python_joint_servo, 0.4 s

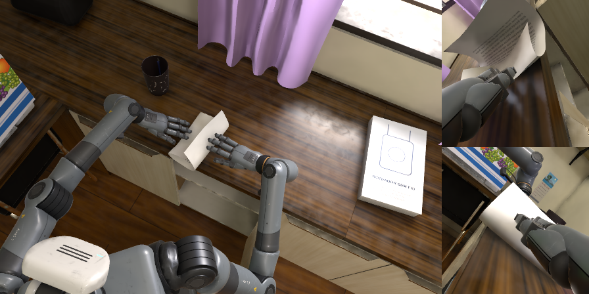R joints -25 29 45 121 97 -81 -54, 372 -443 766, 34 27 -90, 70 57 43, 28, tips 58 103 74, 33 142 96, 6 153 101, -22 144 97. L joints 79 -8 -52 36 92 -67 -68, 563 -246 743, 7 -10 -99, 38 92 -6, 29, tips 58 -103 74, 34 -145 92, 6 -153 101, -22 -144 97. Torso joints 490. Camera -48 -201 1883, 39 -19 -90, -33 -94 5
right.servo_j([-0.438, 0.511, 0.778, 2.110, 1.687, -1.413, -0.947])
right.gripper.move(0.028)
right.move_thumb(0.058, 0.103, 0.074)
right.move_index(0.033, 0.142, 0.096)
right.move_middle(0.006, 0.153, 0.101)
right.move_ring(-0.022, 0.144, 0.097)
left.servo_j([1.370, -0.142, -0.902, 0.624, 1.611, -1.166, -1.187])
left.gripper.move(0.029)
left.move_thumb(0.058, -0.103, 0.074)
left.move_index(0.034, -0.145, 0.092)
left.move_middle(0.006, -0.153, 0.101)
left.move_ring(-0.022, -0.144, 0.097)
torso.move(0.490)

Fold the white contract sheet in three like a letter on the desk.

right.servo_j([-0.398, 0.509, 0.686, 2.109, 1.610, -1.355, -0.923])
right.move_index(0.033, 0.143, 0.097)
right.move_middle(0.006, 0.152, 0.102)
left.servo_j([1.416, -0.202, -0.922, 0.510, 1.595, -1.177, -1.200])
left.gripper.move(0.013)
left.move_thumb(0.058, -0.103, 0.073)
left.move_index(0.034, -0.142, 0.096)
left.move_middle(0.006, -0.131, 0.120)
